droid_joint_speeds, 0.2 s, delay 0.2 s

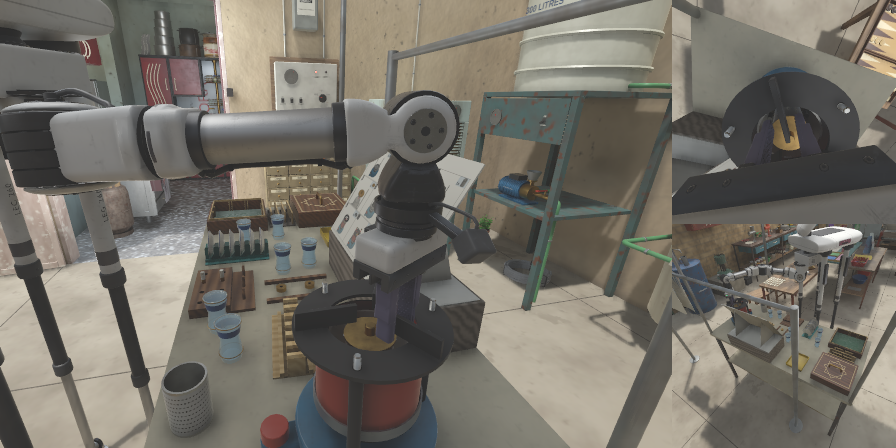R joints 46 98 -90 58 -84 94 -133, 870 -195 223, -1 0 -100, -57 -82 0, 30. Torso joints 688. Base. Camera 854 -536 471, -16 92 -35, 98 18 2

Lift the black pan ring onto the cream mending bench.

[0.00, 0.00, 0.00, 0.00, 0.00, 0.00, 0.00, 1.00, 0.000, 0.000, 0.000, 0.00]
